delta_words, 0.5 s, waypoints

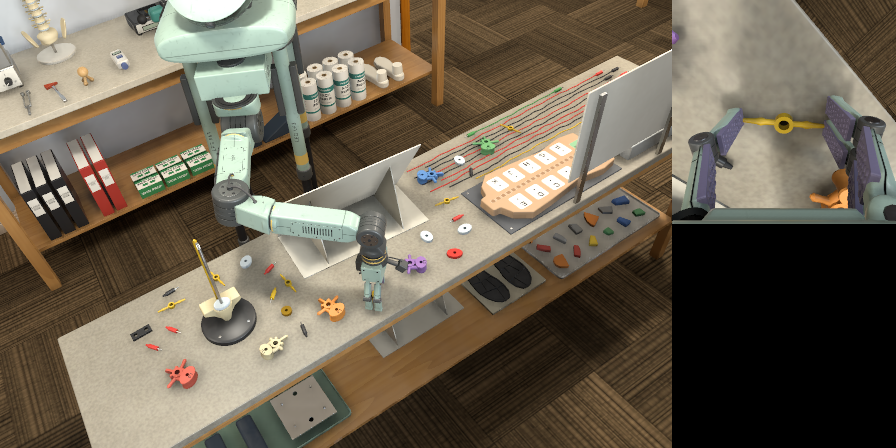R -27 1265 973, 0 100 0, -26 0 -96, 82. Base. Camera 2039, -8 71 70, 99 11 0

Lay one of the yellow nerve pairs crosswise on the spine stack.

R left 16 up 98 away 2 cw 1 close 3 B500500500
